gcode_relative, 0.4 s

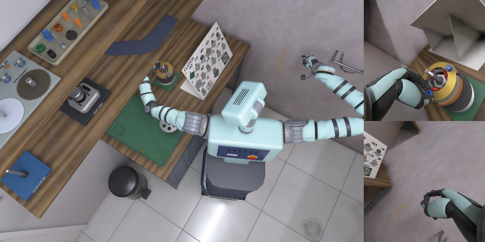R 440 -316 1163, 26 2 -97, 96 9 26, 0, tips 28 65 80, 24 92 102, 4 34 54. L 492 543 966, 1 0 -100, -87 50 0, 10, tips 13 -28 104, 20 -50 105, 5 -49 105. Base. Camera -359 153 2351, 33 12 -93, 12 -99 -8

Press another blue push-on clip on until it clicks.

T2 G91 G1 X0.0 Y0.1 Z-2.1 A0.0 B0.0 C0.0 S0.0
